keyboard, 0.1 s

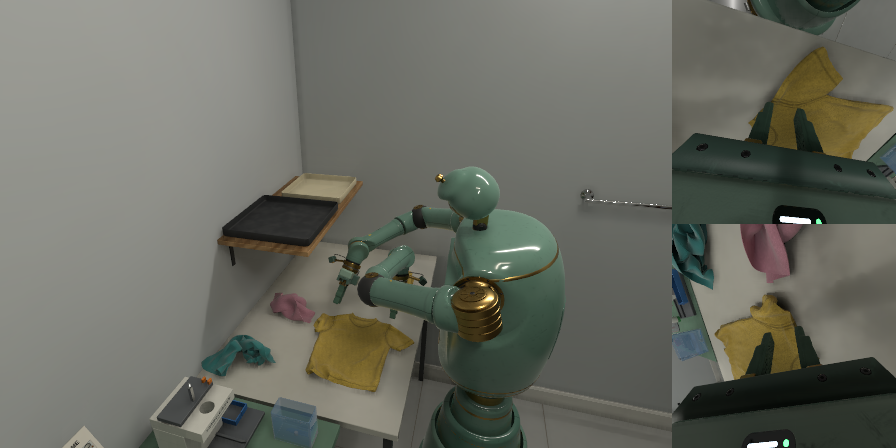R -24 938 1291, -40 81 -42, 20 53 82, 30. L 176 934 1202, -12 98 -18, -30 -21 -93, 30. Base. Camera 1010, -1 43 90, 100 3 0

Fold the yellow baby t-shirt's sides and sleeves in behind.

R> r5 s1 e2 l1 L> a3 r6 s3 e2
